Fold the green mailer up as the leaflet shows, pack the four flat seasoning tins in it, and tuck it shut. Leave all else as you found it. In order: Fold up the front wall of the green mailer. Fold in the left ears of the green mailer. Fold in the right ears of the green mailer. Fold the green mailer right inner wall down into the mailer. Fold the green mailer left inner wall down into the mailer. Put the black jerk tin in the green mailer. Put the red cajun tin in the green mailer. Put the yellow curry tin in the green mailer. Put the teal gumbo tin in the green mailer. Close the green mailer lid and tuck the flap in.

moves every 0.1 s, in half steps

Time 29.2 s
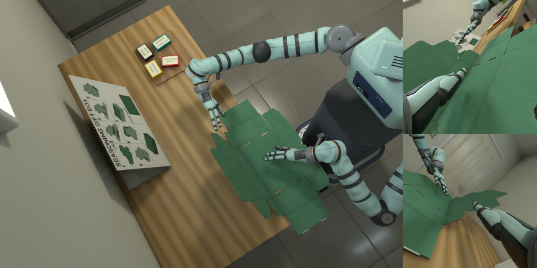C571 R486812373514586452523450417025t547587562i523620582m503629585e537802442 L555826333472596500596528500025t547413562i522379581m503372586e635816279

R536482526512500504500 L531494489500514500500
R570466553522498507500 L560492479500528503500e573480453
R586458562525496507500 L571490475500532503500e589474448
R578462556523496506500 L571492472502534501500e593472456
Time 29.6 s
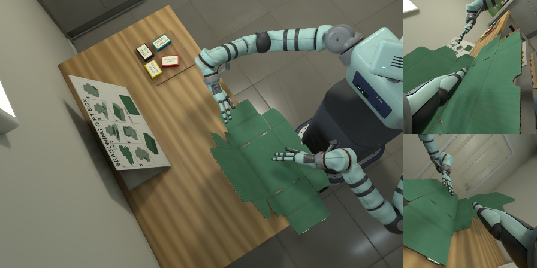C571 R498807382510593464526462411025t547587562i523620582m503629585e539803457 L565825329471596504594529484025t547413562i522379581m503372586e648813271

R547478534516496502500 L569494470502534501500
L569494473502534501500
L567494476502534501500
L562492480502530501500
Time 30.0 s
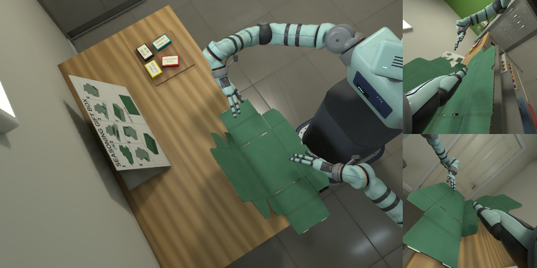C571 R503804387509595470528469409025t547587562i523620582m503629585e540800462 L580824323472595512587531461025t547413562i522379581m503372586e669804264

L539492490500518500500
L515494497
L503496500500502500500
R502498501 L500498500
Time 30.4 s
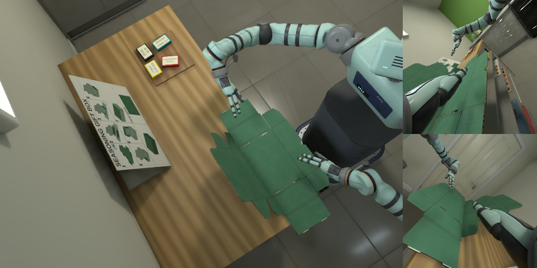C571 R503804387510595470528469409025t547587562i523620582m503629585e540800462 L584823322473595515583531454025t547413562i522379581m503372586e675800263

hold
hold
Rt509494504i499496504m500498502
Rt519473518i497487513m500489510
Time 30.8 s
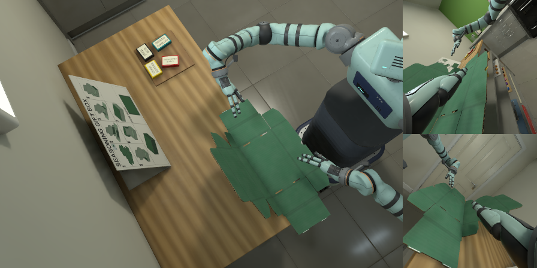C571 R503804387510595470528469409026t551584564i522618584m503628586e540800463 L584823322473595515583531454025t547413562i522379581m503372586e675800263

Rt512447533i496480517m500477516
Rt484427538i496474517m500467516
Rt452425527i498479512m500474511
Rt454449512m500482505
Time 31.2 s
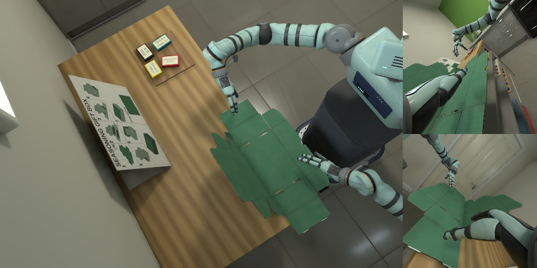C571 R503804387510595470528469409073t535508606i518592603m503595605e540800463 L584823322473595515583531454025t547413562i522379581m503372586e675800263

Rt469472499m500492501
Rt488488497m500496500
R505498494502500501500t495501500i500497501m500496500 L507498501
R521500463506498502500t497510501i500492501m500492500 L531506499502508504500
